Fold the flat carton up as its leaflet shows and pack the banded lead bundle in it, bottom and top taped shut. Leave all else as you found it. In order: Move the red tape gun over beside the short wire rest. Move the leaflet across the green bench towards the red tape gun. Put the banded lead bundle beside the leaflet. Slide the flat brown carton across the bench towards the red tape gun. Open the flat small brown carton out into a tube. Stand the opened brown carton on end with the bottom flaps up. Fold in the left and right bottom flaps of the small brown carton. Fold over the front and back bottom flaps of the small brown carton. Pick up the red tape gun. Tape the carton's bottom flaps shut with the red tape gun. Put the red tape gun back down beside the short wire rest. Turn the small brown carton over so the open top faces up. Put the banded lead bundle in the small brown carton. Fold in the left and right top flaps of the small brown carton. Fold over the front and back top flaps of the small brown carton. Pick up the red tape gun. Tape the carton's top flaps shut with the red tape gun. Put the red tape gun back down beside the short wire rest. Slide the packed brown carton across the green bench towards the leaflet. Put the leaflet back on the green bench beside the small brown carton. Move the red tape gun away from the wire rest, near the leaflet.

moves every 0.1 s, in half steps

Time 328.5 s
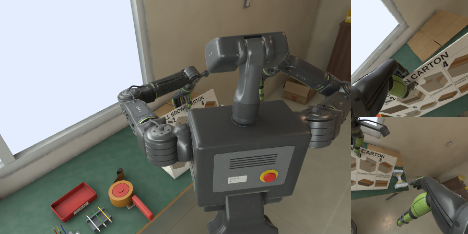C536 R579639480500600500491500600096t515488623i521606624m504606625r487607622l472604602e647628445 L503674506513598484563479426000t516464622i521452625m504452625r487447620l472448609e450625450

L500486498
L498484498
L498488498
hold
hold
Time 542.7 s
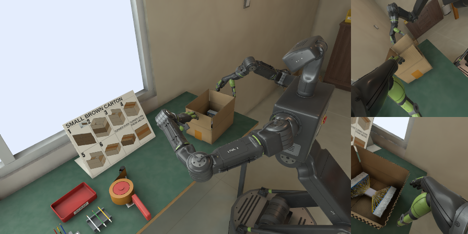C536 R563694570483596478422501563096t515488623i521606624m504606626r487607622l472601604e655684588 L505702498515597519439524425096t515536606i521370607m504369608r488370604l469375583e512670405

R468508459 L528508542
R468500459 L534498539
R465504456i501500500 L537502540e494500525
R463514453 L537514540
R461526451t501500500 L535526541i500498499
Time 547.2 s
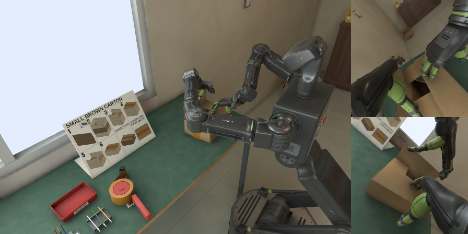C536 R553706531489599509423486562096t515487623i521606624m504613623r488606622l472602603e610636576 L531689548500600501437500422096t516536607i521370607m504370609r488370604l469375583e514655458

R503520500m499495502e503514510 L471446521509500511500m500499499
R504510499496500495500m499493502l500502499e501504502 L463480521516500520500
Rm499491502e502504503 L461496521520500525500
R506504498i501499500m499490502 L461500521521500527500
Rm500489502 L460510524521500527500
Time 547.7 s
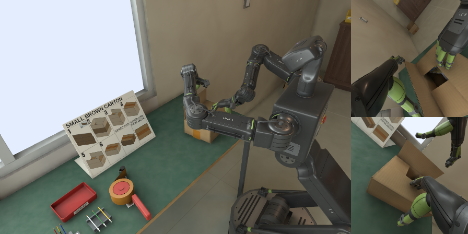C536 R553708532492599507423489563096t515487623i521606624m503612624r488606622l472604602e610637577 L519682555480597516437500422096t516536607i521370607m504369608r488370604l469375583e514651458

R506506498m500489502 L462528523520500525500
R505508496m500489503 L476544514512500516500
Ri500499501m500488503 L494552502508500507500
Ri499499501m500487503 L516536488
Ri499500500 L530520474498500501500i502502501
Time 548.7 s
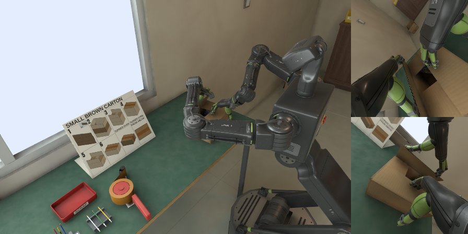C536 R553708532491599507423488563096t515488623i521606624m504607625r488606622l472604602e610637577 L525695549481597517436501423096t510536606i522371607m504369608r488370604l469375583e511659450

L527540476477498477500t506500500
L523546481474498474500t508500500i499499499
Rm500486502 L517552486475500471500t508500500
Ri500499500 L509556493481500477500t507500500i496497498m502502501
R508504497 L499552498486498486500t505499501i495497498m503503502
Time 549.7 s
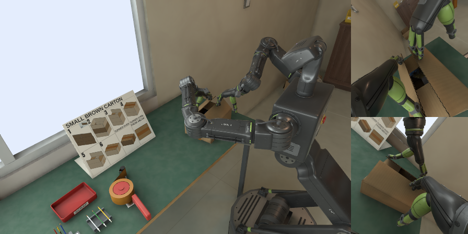C536 R561693536493600506423491563095t515488623i521601626m504595627r488606622l472604602e620629580 L528696544504600497437500423096t518536606i518369606m505371609r488370604l469375583e513661455

R543442558m500511498 L499436473t497500500m499498499
R541444562m500509498 L499436470i502501501
R541446562m500505499 L497438467i503500500
R543448560 L497436467t499500500i503500500e494462479
R542452556 L497442467e494464477
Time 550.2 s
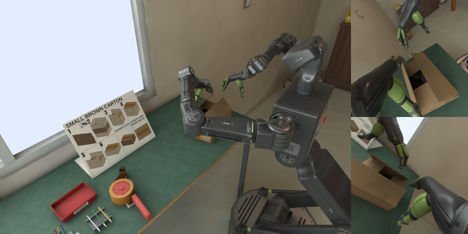C536 R572678554493600505423491563096t515488623i521602625m504606625r488606622l472604602e648628588 L527679536504600497437500422096t515536606i520370607m504369608r488370604l469375583e511653449

R527468534 L500462477
hold
R500498500
hold
hold
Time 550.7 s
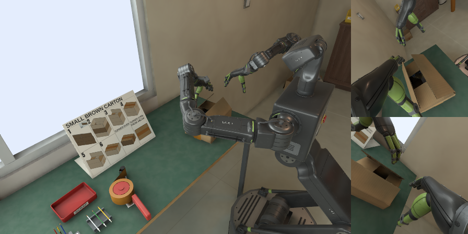C536 R574676557493600505423492563096t515488623i520602625m504606625r488606622l472604602e655628589 L527677534504600497437500422096t515536606i521370607m504369608r488370604l469375583e511650447

hold
hold
R500498497
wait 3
L503498498
hold
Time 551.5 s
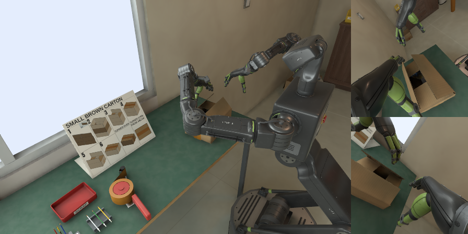C536 R574676557493600505423491563096t515488623i520602625m504606625r488606622l472604602e655628589 L527677534504600497437500422096t515536606i521370607m504369608r488370604l469375583e511650447

hold
hold
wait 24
L476500460499476498500t500493507i500512510m500512510r500511510l503510511
L450502425499450498500t500488510r500512510
L440502405502440499500i500513510m500513510r500511509l502509509
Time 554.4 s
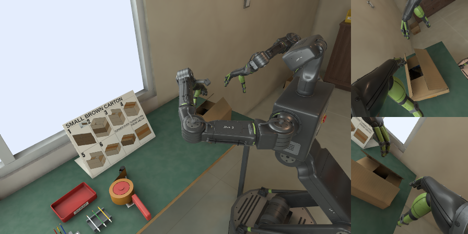C536 R574676557493600505423491563096t515488623i521602625m504606625r488606622l472604602e655628589 L520677524505600498457500410096t515528614i521380616m504380617r488379613l472383593e508651436

L445500408502442499500t500491505i500513508m500513508r500512508l500511509e497500380
L444500414500444497500t500495503i500513508m500513507r500511507l500511508e507494390
L444502417500442497500t500496502i500512506m500513505r500512506l500510507e515494396
Re500496497 L445502418500442497500t500497502i500512504m500512502r500512503l500510506
L445500418499442498500t500495503i500511502m500511501r500511501
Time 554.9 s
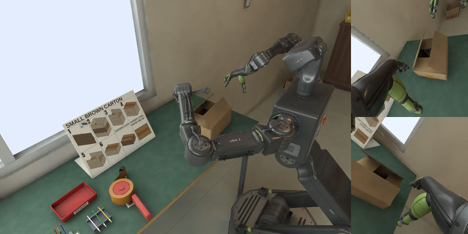C536 R574675557493600506423491563096t515488623i521602625m504606625r488606622l472604602e655628588 L505678501507600502510502401096t515519619i521399625m504399625r488397621l472399604e511650406

L446500415499442498500t500492504i500512500m500513500r500513500l500505503
L446502413499442498500t500491504i500511500m500512500r500512500
L443502412500442497500t500488503i500511500m500512500r500513500l501502501
L442502414500442497500t500490502i500511500m500511500r500512500l501508503
L442502414500442500500t500489501i500504500m500505500r500505500l501508503
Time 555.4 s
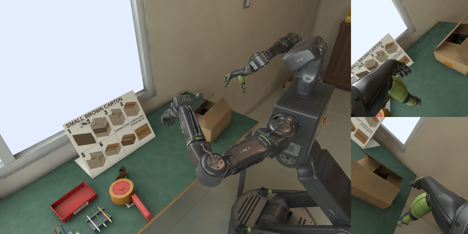C536 R574676556493600505423491563096t515488623i521602625m504606625r488606622l472604602e655628588 L490679477507599507561501421072t515504624i521417625m504417625r488416621l473406607e520652386

L442500414500442500500t500487500i500504500m500504500r500504500l500507503
L444500414500444500500t500488500l500509501
L446502413500442500500t500488500l500507501
L447504414500442500500t500497500i500503500m500502500l500505500
L446504415500442500500t501489499i500507499m500504499
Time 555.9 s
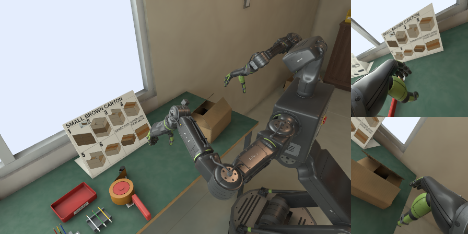C536 R574676556493600506423491563096t515488623i521603625m504606625r488606622l472604602e655628588 L474680453503599511594501465054t515490624i520421626m504420625r488419621l473417609e528653374

L444502417502442499500t500497500i500502500m500501500
L444502417502442499500i501498500m500499500
L443500415500442500500
L443498415501442502500
L446500415501442502500i500499500
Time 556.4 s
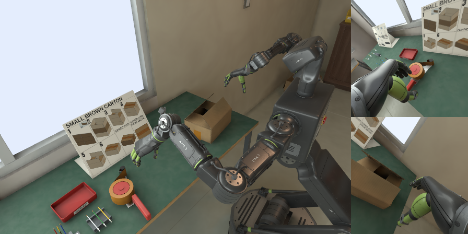C536 R574676556493600506423491563096t515488623i521603625m504606625r488606622l472604602e655628588 L458681430497599513598500519051t515486624i521420625m504420625r488419621l473417609e531654371

L447506417500442500500
L449522426500446500500
L451540432500452500500
L466564453500466500500
L484582477498482501500
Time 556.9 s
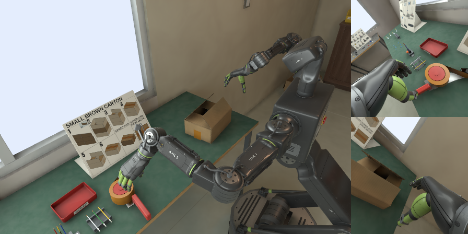C536 R574676556493600506423491563096t515488623i521603625m504606625r488606622l472604602e655628588 L446693413493599512582499558051t515486624i521420625m504420625r488419621l473417609e529655373

L499580496498494501500
L503564500
L504534502
hold
hold
hold
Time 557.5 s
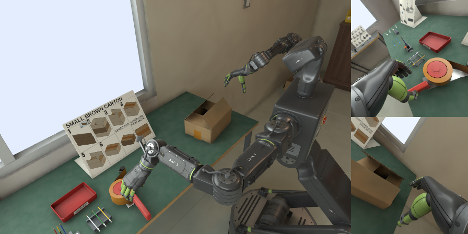C536 R574676556493600506423491563096t515488623i521603625m504606625r488606622l472604602e655628588 L446704412492599511581500559051t515486624i521420625m504420625r488419621l473417609e530657372

hold
hold
L501496504
hold
hold
hold
hold
hold
hold
hold
hold
hold
L503496500
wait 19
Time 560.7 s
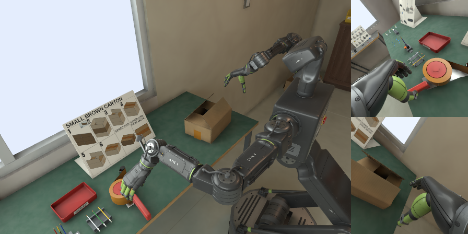C536 R574676556493600506423491563096t515488623i521604625m504606625r488606622l472604602e655628588 L445704413492599511581500559051t515486624i521420625m504420625r488419621l473417609e530657373

L503528500
L502558499
L502572499500498500500
L503572500
L504572502
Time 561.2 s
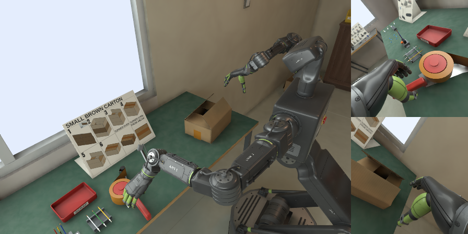C536 R574676556493600506423491563096t515488623i521604625m504606625r488606622l472604602e655628588 L445719412492599511581499559051t515486624i521420625m504420625r488419621l473417609e529659374

L504568502
L504552502
L503532500
L502514499
hold
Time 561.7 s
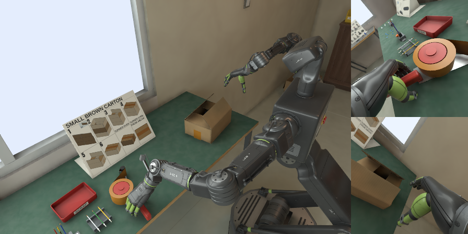C536 R574676556493600506423491563096t515488623i521604625m504606625r488606622l472604602e655628588 L446731413492599511581500559051t515486624i521420625m504421625r488419621l473417609e527661375

Lm500499501
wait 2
L503498500t500495500i500505500m500504501r500505500l500504500
L503496500
Lt500495500i500505500m500505500r500505500l500504500
Lt500496500i500505500m500506500r500505500l500504500
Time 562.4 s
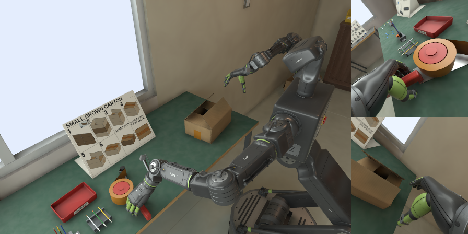C536 R574676556493600506423491563096t515488623i521604625m504606625r488606622l472604602e655628588 L446731412492599511581500559043t515482624i521425625m504424626r488423621l473421609e528661375

Lt500496500i500505500m500506500r500505500l500504500
Lt500496500i500505500m500505500r500505500l500504500
Lt500496500i500505500m500505500r500505500l500504500
Lt500496500i500505500m500505500r500505500l500504500
Lt500496500i500505500m500505500r500505500l500504500
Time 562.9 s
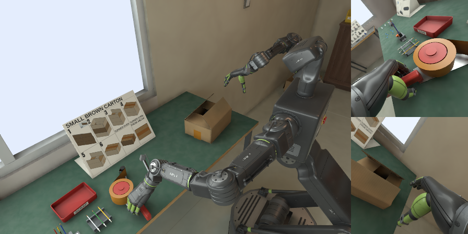C536 R574676556493600506423491563096t515488623i521604625m504606625r488606622l472604602e655628588 L446731412492599511581500559030t515476625i521432625m504432625r488431621l473427609e528661375

Lt500496500i500505500m500505500r500505500l500504500
Lt500495500i500505500m500505500r500505500l500505500
Lt500495500i500501500m500505500r500505500l500505500
Lt500495500m500505500r500505500l500505500
Lt499500500m500503500r500502500l500506500
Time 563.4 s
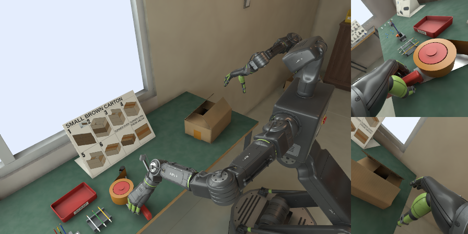C536 R574676556493600506423491563096t515488623i521604625m504606625r488606622l472604602e655628588 L446731412492599511581500559019t515471625i521436626m504438626r488438622l473434609e528661375

L501496502t501488496i499508498m500503498l500507500
Lt502477492i499513496m500505497r500503499
Lt503470487i499516494m500507496r500504498
Lt503471488l501503499
L503494500i500516494m500507497
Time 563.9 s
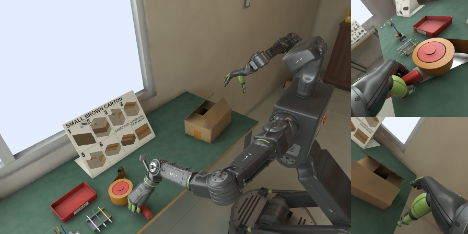C536 R574676556493600506423491563096t515488623i521604625m504606625r488606622l472604602e655628588 L446731413492599511581500559014t516468624i520439625m504440624r487440621l472439610e527661375

Lt502478491m500503499l501505499
Lt500492498i500513496m500502500l500501500
Ll499501500
Lt500490496m500502500
L503494500t500487495i498514495m500503500l500501500
Li498514494
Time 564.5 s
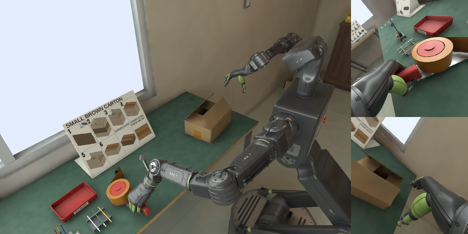C536 R574676556493600506423491563096t515488623i521604625m504606625r488606622l472604602e655628588 L446731413492599511580500559000t516455620i522445624m504448622r488442620l473443609e528661375

Li498515494
Lt501486494m500502499l500501500
hold
Li500516493
L502490499
L502468499
L501446502t501486495l500501500
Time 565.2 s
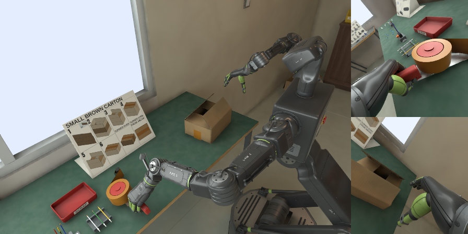C536 R574676556493600506423491563096t515488623i521604625m504606625r488606622l472604602e655628588 L446730413492599511581499559000t515456621i519445624m504449622r488442620l473444609e528661375

L498436504
L498440507
L499462506i501517493m500502500l500501500
L500482503
hold
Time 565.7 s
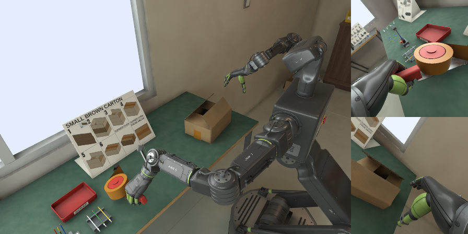C536 R574676556493600506423491563096t515488623i521604625m504606625r488606622l472604602e655628588 L445718413493599511581499559000t516457622i523446624m504450623r488442620l473445609e528659374

L503494500t499484493i497515494l500501500
L503494500501500504500
Lt499493499i497508496m501507495r501511495l504506497
L503494500502500503500t501486495i497510495m501511493l505508496
Li497511495m501510493r501511494l503507497
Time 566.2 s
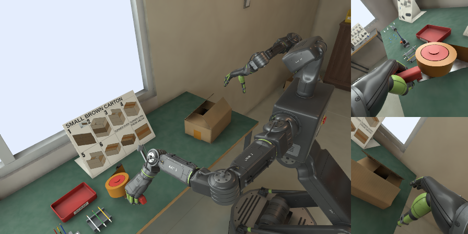C536 R574676556493600506423491563096t515488623i521604625m504606625r488606622l472604602e655628588 L445718413492599511581500559000t515459623i522446624m505453621r488448618l475449608e528659374

Li498511495m500510493r501510494l499502500
L503494500502500503500m500510492r501510493l498499501
Lm501509492r502509493
Lm500509492r502509492
Lt500486495m500509491r501508492l501501499
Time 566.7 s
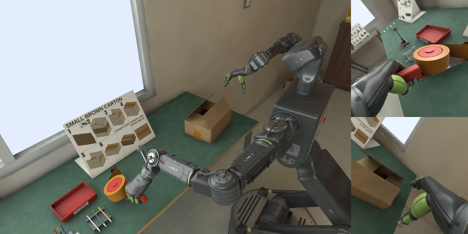C536 R574676556493600506423491563096t515488623i521604625m504606625r488606622l472604602e655628588 L445718413492599511581500559000t517458623i521446623m505462614r490465606l474451607e529659374

Lr501508492l501502499
Lm500509491r501507491
Lm500509491r501507491l502502499
Lr501507491l502503498
Lm501508491r500506491l503503498
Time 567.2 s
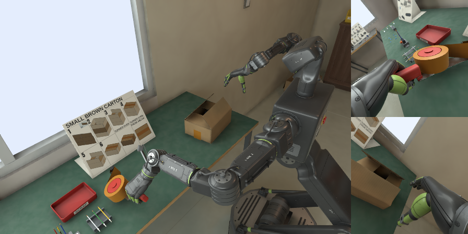C536 R574676556493600506423491563096t515488623i521604625m504606625r488606622l472604602e655628588 L445718413492599511581500559000t517459623i521448623m505466611r491471598l476454605e529659374

Lt501485495m501508491r500506491l502503498
Lt496513500m500503495r500504493l503503497
Lt495518502m500508491r501506491l505507494
Lt495524502l505507494
Lt495524501i500503498m500505495l504507494
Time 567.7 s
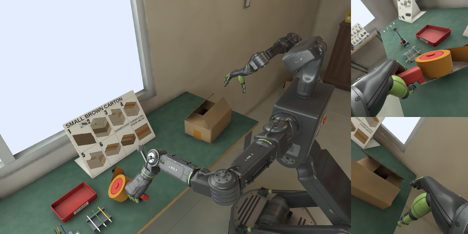C536 R574676556493600506423491563096t515488623i521604625m504606625r488606622l472604602e655628588 L445718413492599511581500559000t515474625i520456619m505471605r491475592l479462600e529659374

Lt495524499i500504498m500501498l505507493
Lt496515499i500505497l504507493
Lt498504499i499506496m500501498l504505493
Lt499497500r500503494l503503495
hold
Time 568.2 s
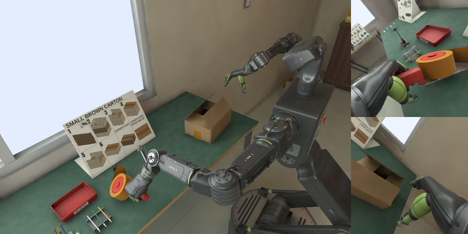C536 R574676556493600506423491563096t515488623i521604625m504606625r488606622l472604602e655628588 L445718413492599511581500559012t510494624i520461616m505473603r492476591l481470591e529659374

hold
hold
hold
L504502499499500498500
L506512498495500497500
L506518498492500496500
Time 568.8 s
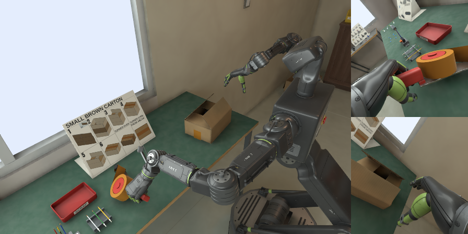C536 R574676556493600506423491563096t515488623i521604625m504606625r488606622l472604602e655628588 L445721413494599508581500559009t509492624i520463615m505473602r492477589l481470591e528660375

L506518498492500496500t501499500m500501499l504502495
L505520496493500495500m500501498r500503495
L505520496493500495500r500502495l503501496
L506522498492500493500r500502495l503500496
L505522496489500493500t500502500
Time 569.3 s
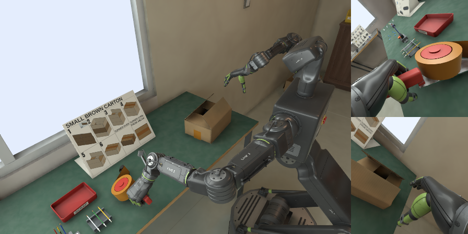C536 R574676556493600506423491563096t515488623i521604625m504606625r488606622l472604602e655628588 L446726412499600502581500559008t510491624i519463615m505474600r492479583l481473586e526662377

L501496502500500500500t500504499l503500496
L501484504t500505499l504500496
Lt500505499r500501499
Lt500502500l504500496
hold
Ll503500496
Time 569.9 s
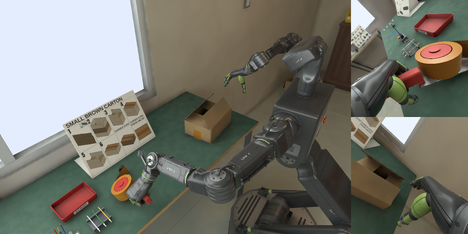C536 R574676556493600506423491563096t515488623i521604625m504606625r488606622l472604602e655628588 L446726412499600502581500559013t510496624i519463615m505474600r492480582l481473581e526662377

Ll503500496
Ll503500496
Lr500501498l503500496
Ll503500496
Ll503500495
Ll504500494
Ll505501494
Ll505501493
Ll505502492
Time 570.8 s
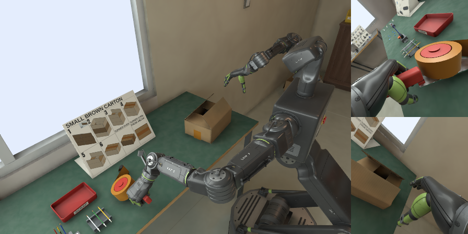C536 R574676556493600506423491563096t515488623i521604625m504606625r488606622l472604602e655628588 L446726412499600502581500559013t510496624i519463615m505474600r493481581l482473577e526662378

hold
hold
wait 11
Lt502489501i501498500m500494502r499495502l503498498
Lt503481500i500500498m500500496l503500496
Li500501497m500501495r499496500
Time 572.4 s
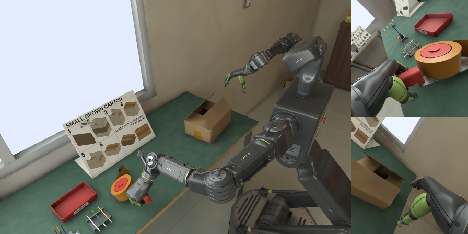C536 R574676556493600506423491563096t515488623i521604625m504606625r488606622l472604602e655628588 L446726412499600502581500559009t511491624i520462614m505471601r492479582l482473577e526662378

Li499503497m500503493r500499497l503501495
Lt501495500i499503496m500501495r500499496
Lt501494500i500503496m500501495l503500496
Lt501493500m500501495r500499496
Lt500497500i500502497m500501495r499500495
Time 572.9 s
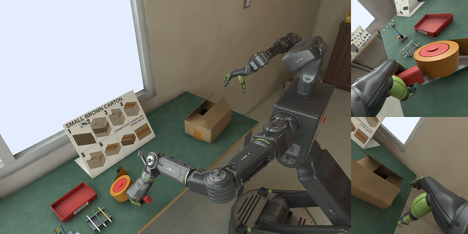C536 R574676556493600506423491563096t515488623i521604625m504606625r488606622l472604602e655628588 L446726412499600502581500559000t514477624i519466608m505473593r492476581l482473577e526662377

Lt499500500i500501497m500501495
Li500501497m500501495
Li500501497m500500495l502500496
Lt499500500i500501497m500500496
hold
Lt494499499i500501496m500500495
Lm501500495
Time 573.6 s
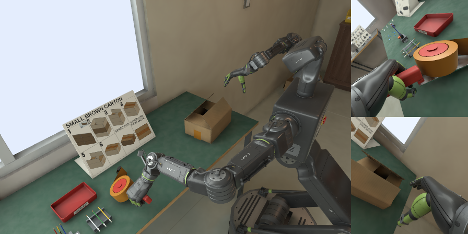C536 R574676556493600506423491563096t515488623i521604625m504606625r488606622l472604602e655628588 L446726412499600502581500559000t513478624i519469601m505473586r492475580l481472577e526662378

Li500501496
Li500501497
Li500501496
Lt499499500i500501496
Ll502500496
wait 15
Lt494502499i500499497m500499496r500499496l503499496
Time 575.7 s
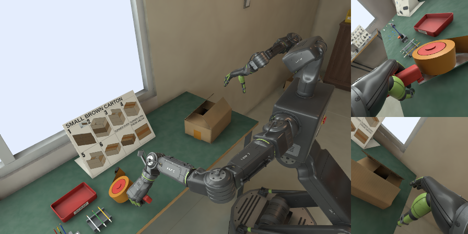C536 R574676556493600506423491563096t515488623i521604625m504606625r488606622l472604602e655628588 L446726412499600502581500559000t508477624i519471594m506472585r492475579l481472576e526662378

Lt495494499i500500497m500500495r500500495l504500495
Li500500497
Li499501496
Li499501496
Li499501496
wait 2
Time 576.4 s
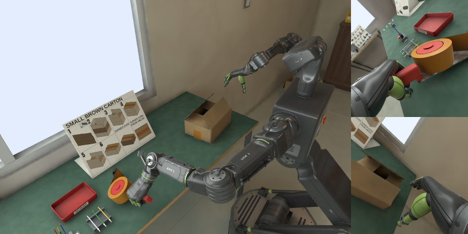C536 R574676556493600506423491563096t515488623i521604625m504606625r488606622l472604602e655628588 L446727412499600502581499559000t503475623i518470590m506471584r492475579l481472575e526662378

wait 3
L503492500
hold
Lt496496499
hold
hold
Lt495493497
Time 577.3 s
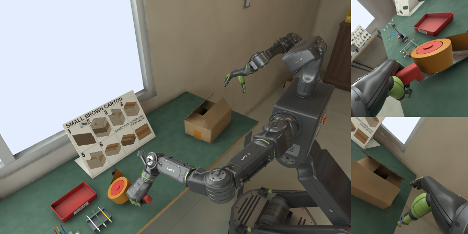C536 R574676556493600506423491563096t515488623i521604625m504606625r488606622l472604602e655628588 L447726412500600502581499559000t501475623i518470590m506471584r492475578l481472575e526662378

L503496500501502502500t494493497
L506500501496504498500
L510506500493506495500t496493497
L511508501493508495500t495493498
L510508500493508495500t495490496
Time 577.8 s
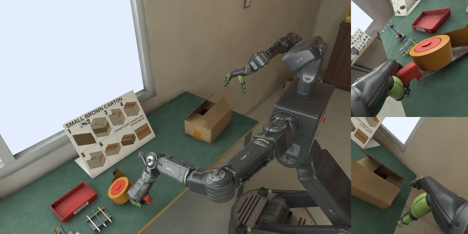C536 R574676556493600506423491563096t515488623i521604625m504606625r488606622l472604602e655628588 L448728412503600497583499556000t496471620i518470588m505470583r492475578l481472575e525662378

L510508500491508495500t497495499
L507506499493506495500t499493498i500500498
L506500501498504497500t502493498
L503496500t502494499
Lt501493498
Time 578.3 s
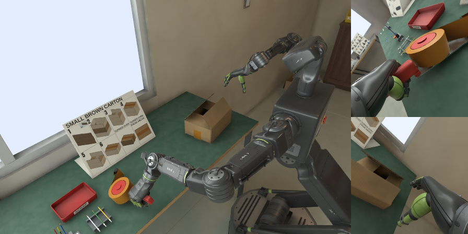C536 R574676556493600506423491563096t515488623i521604625m504606625r488606622l472604602e655628588 L449730411506600493586499552000t497469620i518471586m505470582r492475577l482472574e525663379

Lt498498500
Lt497499500
Lt497500500
L503498500t497498500
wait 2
L502498499t497493498
Lt496493497
Lt497493497
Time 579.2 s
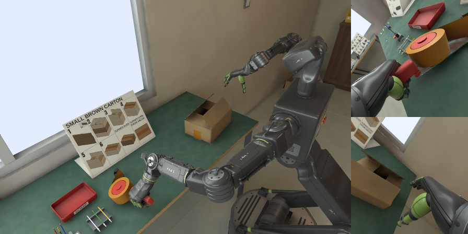C536 R574676556493600506423491563096t515488623i521604625m504606625r488606622l472604602e655628588 L449730411506600493585499552000t493471620i518471586m505470582r492475577l482472574e525663379

Li501499497m500499496r500498497l502499497
Lt498495498m500500494r500499496l502500495
Li501499497
Li500499497m500500495r500500495
Lt498496499i500499497m501501494
Lt498496498i500499496m501501493
Lt498496498r499500494
